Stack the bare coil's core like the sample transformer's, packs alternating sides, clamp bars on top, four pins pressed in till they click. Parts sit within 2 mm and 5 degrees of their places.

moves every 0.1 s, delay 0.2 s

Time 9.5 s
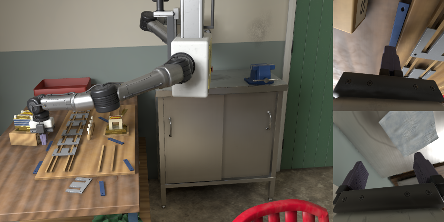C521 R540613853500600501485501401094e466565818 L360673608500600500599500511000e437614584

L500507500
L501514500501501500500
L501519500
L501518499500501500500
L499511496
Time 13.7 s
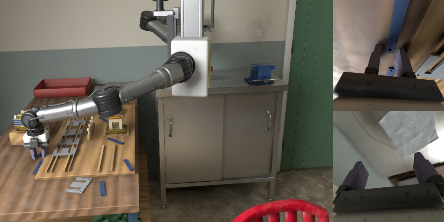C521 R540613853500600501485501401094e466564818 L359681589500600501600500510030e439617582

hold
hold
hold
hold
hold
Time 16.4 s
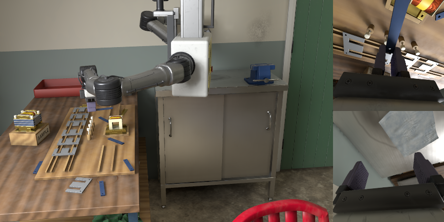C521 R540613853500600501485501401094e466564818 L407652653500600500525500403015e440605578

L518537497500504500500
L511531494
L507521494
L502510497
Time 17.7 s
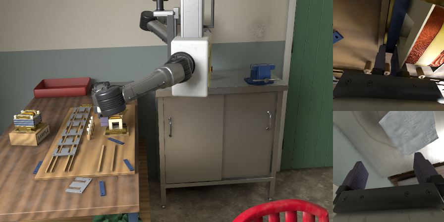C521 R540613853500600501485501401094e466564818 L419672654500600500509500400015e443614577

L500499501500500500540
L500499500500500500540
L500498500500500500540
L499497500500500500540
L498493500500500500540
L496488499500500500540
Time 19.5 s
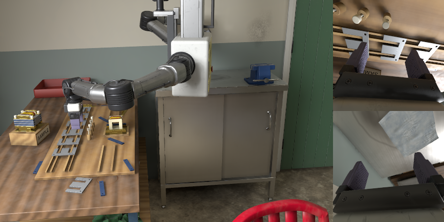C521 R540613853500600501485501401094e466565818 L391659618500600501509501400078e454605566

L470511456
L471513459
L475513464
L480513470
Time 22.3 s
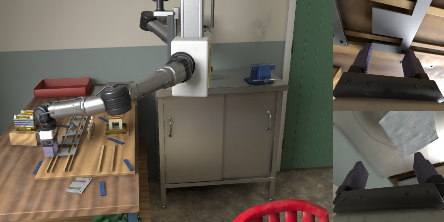C521 R540613853500600501485501401094e466564818 L373676589500600500509500400063e450611570

L500500500500500500490
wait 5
L501494500
L502489500
L508485504
L515484511
L525483519
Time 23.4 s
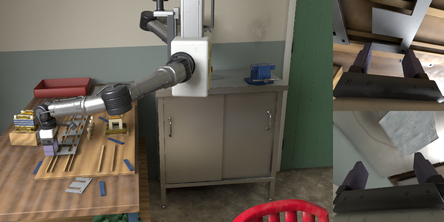C521 R540613853500600501485501401094e466564818 L373673589500600500510500400063e451610568

L532482525
L539482528
L541483529
L542484530
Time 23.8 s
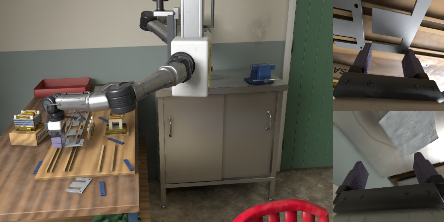C521 R540613853500600501485501401094e466564818 L384666598500600500509500400063e458607563

L541485532
L542489534
L542495536
L541502536e500498500
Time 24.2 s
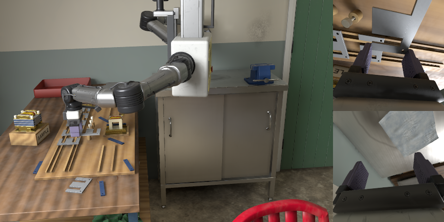C521 R540613853500600501485501401094e466564818 L399661609500600500509500400063e463606559

L537509535
L528518529
L521525522
L512523514
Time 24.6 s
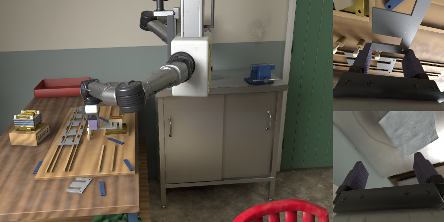C521 R540613853500600501485501401094e466564818 L415661624499600500510500400063e464605559

L505517508
L501509503
hold
hold
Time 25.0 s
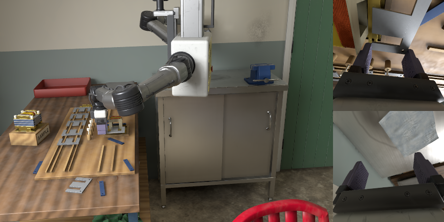C521 R540613853500600501485501401094e466564818 L421671631500600500509500400063e461609561

L500499500
hold
L502500502
L503501503500500499500
L503502504
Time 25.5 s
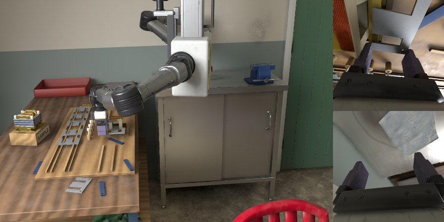C521 R540613853500600501485501401094e466564818 L421671631500600500509500400063e461609561

L501501504
L500500505
L499500505
L499500506
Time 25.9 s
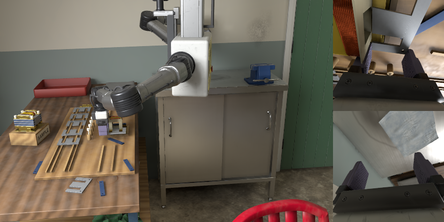C521 R540613853500600501485501401094e466564818 L422672632501600500509500400063e460610562

L500499506
L500499506
L500499506
L499500505
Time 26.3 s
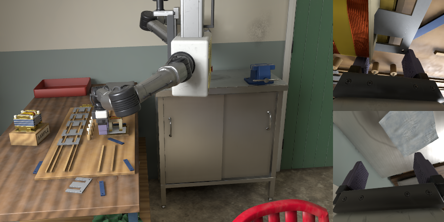C521 R540613853500600501485501401094e466564818 L421672635501600500509500400063e458610563

L499500505
L499500505
L500499506
L500499506
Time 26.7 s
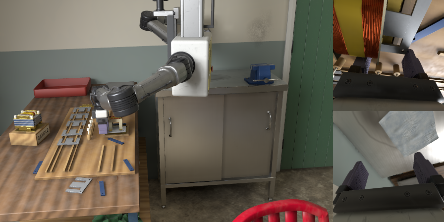C521 R540613853500600501485501401094e466564818 L421672637501600500509500400063e456611565

L500499505
L499499505
L500499505
L500500505
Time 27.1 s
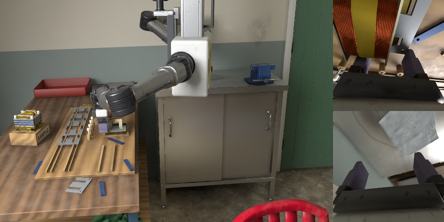C521 R540613853500600501485501401094e466564818 L421672640501600500509500400063e454612566

hold
hold
hold
L500499500500500500514
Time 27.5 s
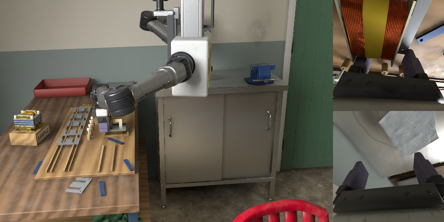C521 R540613853500600501485501401094e466564818 L421672641501600500509500400063e453612567

L500499500500500500506
hold
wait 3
L500499500
L500497500
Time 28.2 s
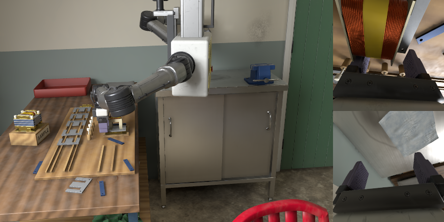C521 R540613853500600501485501401094e466564818 L421671641501600500509500400069e453612567

L500496500
L500495500
L500496500
hold
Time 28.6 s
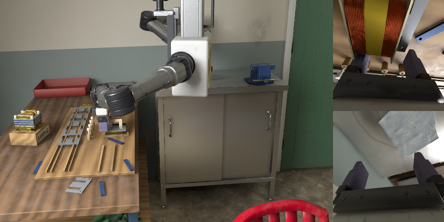C521 R540613853500600501485501401094e466564818 L421670641501600500509500400069e453611567

L500499500
hold
hold
L500501508500500500525
L501501516
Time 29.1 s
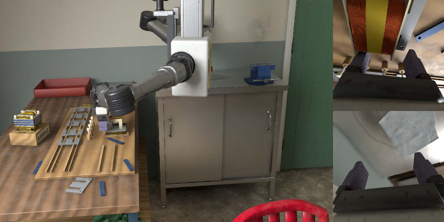C521 R540613853500600501485501401094e466564818 L421669641501600500509500400069e453611567

L511501515e491500508
L522500507
L529499501501500500500
L529499499503500500500
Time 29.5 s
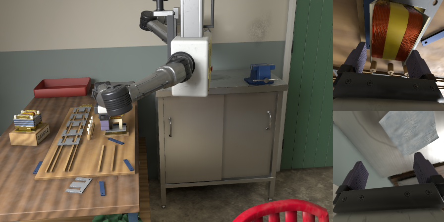C521 R540613853500600501485501401094e466564818 L423670646501600500509500400087e450612569

L520498499507500501500
L511499497509500501500
L505503497507500500500
L502507498504500500500
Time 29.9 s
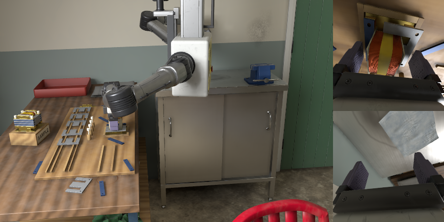C521 R540613853500600501485501401094e466564818 L433669646499600508509508401094e457611564

L500506502
L499503503
L499501505499500499500
L499502506497500499500
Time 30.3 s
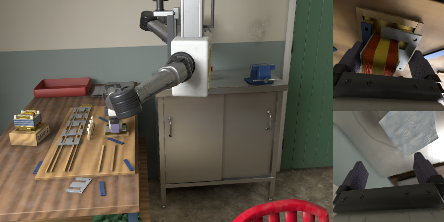C521 R540613853500600501485501401094e466564818 L434671646499599512509512401094e459612563

L499502508494500500500
L499503508492500500500
L500503507493500499500
L500502505495500499500
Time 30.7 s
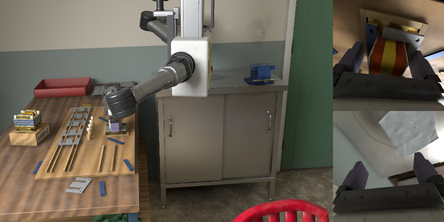C521 R540613853500600501485501401094e466564818 L434672648500600504509504401094e453614568

hold
L499501501
hold
L500499500
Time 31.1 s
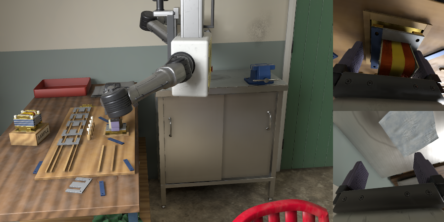C521 R540613853500600501485501401094e466564818 L433672650501600500510500400094e450614570

L500493499
L500485497
L500475496
L500469496
L500472498
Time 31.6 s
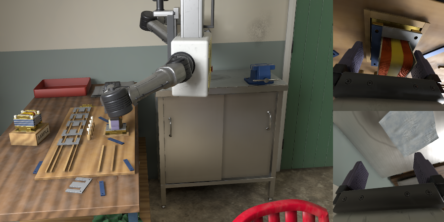C521 R540613853500600501485501401094e466564818 L433668649501600500509500400094e451612569

L500480500e499488500
L500490500
L500496500
hold
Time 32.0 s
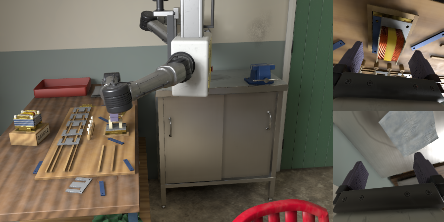C521 R540613853500600501485501401094e466564818 L433658648501600500509500400094e451607568

hold
L495497496500502500460
L490494490500505500460
L481494481500511500460
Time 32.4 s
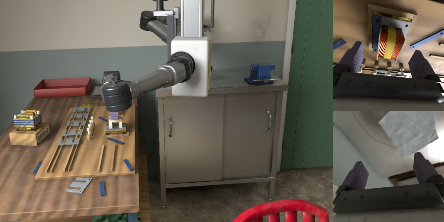C521 R540613853500600501485501401094e466564818 L433658648501600500509500400094e451607568

L474497473500517500500
L467500466500522501460
L464503461500525501460
L462506459500526500460
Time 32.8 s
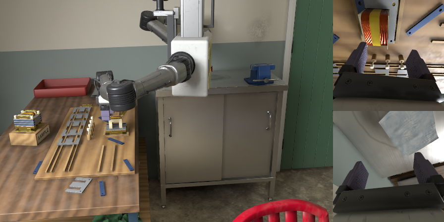C521 R540613853500600501485501401094e466564818 L425656639501600500491500400075e455606565

L462508459500525500460
L462507460499525500460
L461507461499525501460
L460507461500525501465
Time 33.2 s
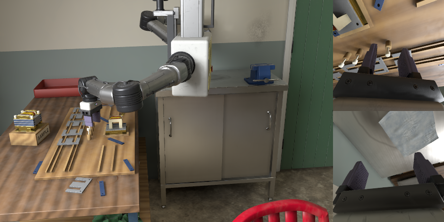C521 R540613853500600501485501401094e466564818 L410658622501600500456501410040e462605560

L460507460500525501500e495498503
L460507461499525500500
L461508462499525501500
L460510462500526501500
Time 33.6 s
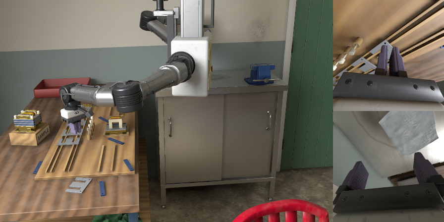C521 R540613853500600501485501401094e466564818 L392661603501600500425500434000e461605561

L460511462500526500500
L460513461499525500500
L462514463499525501500
L467514467500523501500
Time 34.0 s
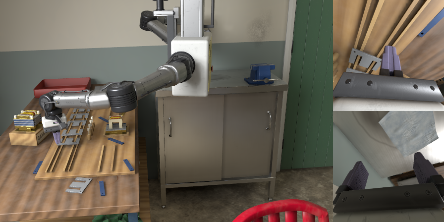C521 R540613853500600501485501401094e466564818 L378665589501600500408501461000e456607564

L473514473500520501500
L481514481499513501500
L488512489
L494508496
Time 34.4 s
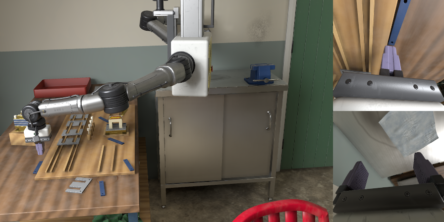C521 R540613853500600501485501401094e466564818 L366671575500600500400500491000e447610572

hold
L499500500500500500500
L500500500
hold
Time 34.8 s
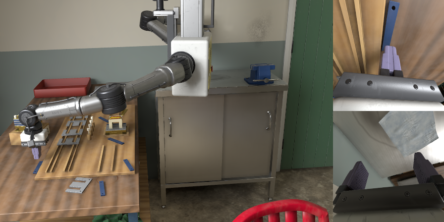C521 R540613853500600501485501401094e466564818 L364673574500600499400500493000e444612575

hold
hold
L500507500
L499514500e496503504
L500518501
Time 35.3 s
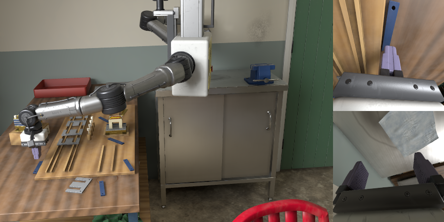C521 R540613853500600501485501401094e466564818 L363674573500600499400500493000e444612575

L499515500
L495510499
L491504499
L489501499
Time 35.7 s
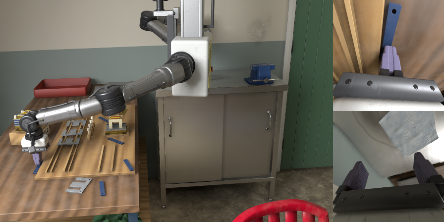C521 R540613853500600501485501401094e466564818 L363680573500600500400500493000e442615578

L490500499
L494499500
L497498501
L499494501
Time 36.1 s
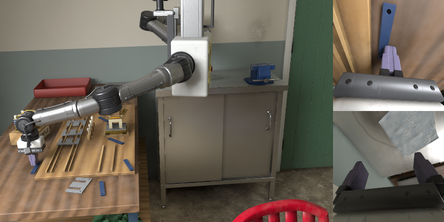C521 R540613853500600501485501401094e466564818 L359680573500600500400500493000e439615582

L500490502
L501488507
L502488512
L503489514
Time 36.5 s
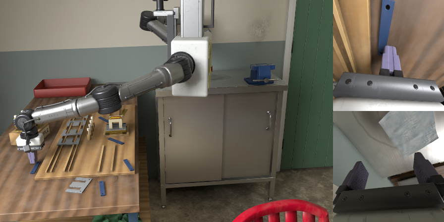C521 R540613853500600501485501401094e466564818 L359677574500600499400500493000e439614581

L503491512
L501495507
hold
L500500501
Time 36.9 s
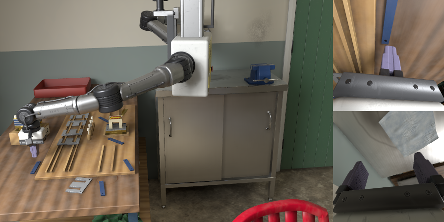C521 R540613853500600501485501401094e466564818 L360673579500600499400500493000e440612579

hold
hold
L500498498500496500520
L500496496500490500500
L501495493500480500500
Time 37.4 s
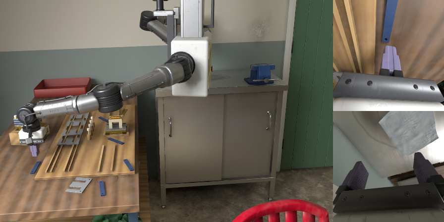C521 R540613853500600501485501401094e466564818 L360673579500600499400500493000e440612579

L501495491500471500500
L501496489500463500500e502495498
L501496488500458500500
L501496487500455500500
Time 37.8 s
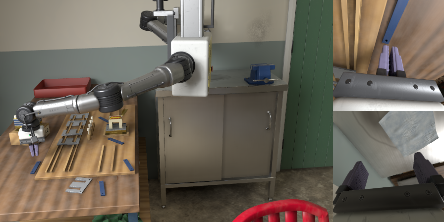C521 R540613853500600501485501401094e466564818 L360671576500600500408500462014e441611579

L502497487500454500500
L502498487500455500500
L502499487500455500500
L502499487500454500500e499497499
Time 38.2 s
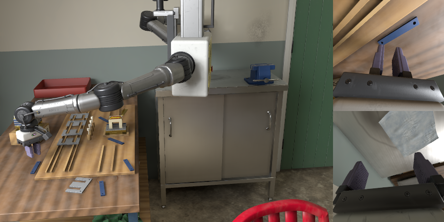C521 R540613853500600501485501401094e466564818 L361670572500600500442500418020e441610578

L502499487500454500500
L502498487500455500500
L502499487500455500500
L501500487500455500500
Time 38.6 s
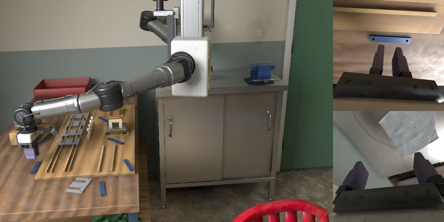C521 R540613853500600501485501401094e466564818 L362669567500600500504500400020e441610577

L501501487500455500500
L502501487500454500500
L502502487500454500500e498499502
L502503487500455500500e496499503
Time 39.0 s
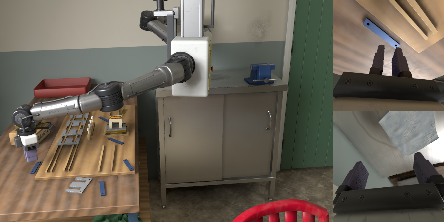C521 R540613853500600501485501401094e466564818 L362669561500600500563500422020e441611578

L501503488500457500500
L501504490500463500500
L501505492500470500500
L501507494499480500500
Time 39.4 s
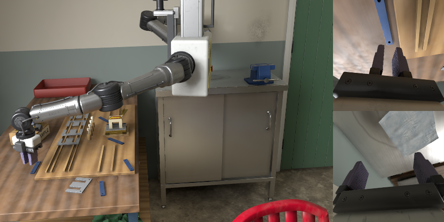C521 R540613853500600501485501401094e466564818 L363670556500600501597500475020e440611579

L501508496499489500500
L501506498500496500500
hold
hold
